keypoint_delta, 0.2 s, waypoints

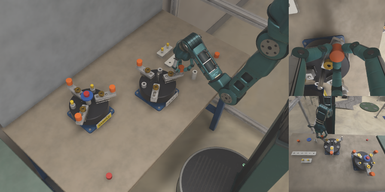R 189 1071 982, 0 100 0, 21 0 -98, 21, tips 0 -19 152, 17 10 152, -16 9 151. Camera 1221, 1 80 60, 100 -1 0

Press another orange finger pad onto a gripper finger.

R501500500503500486497499515t500513494i483492491m519488487
